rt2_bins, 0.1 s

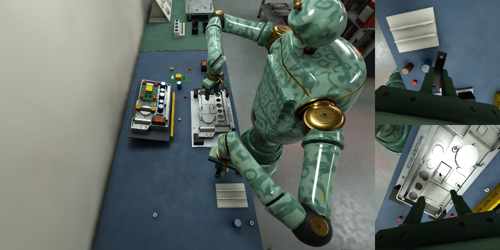R 386 -86 127, 0 1 -100, 70 71 0, 58. L 374 300 96, 0 1 -100, 92 -39 0, 17. Base. Camera 504 557 819, 1 -55 -84, -100 0 -1

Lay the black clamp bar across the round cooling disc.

0 125 109 128 128 127 128 130 130 110 130 128 128 110 237 128 128 128
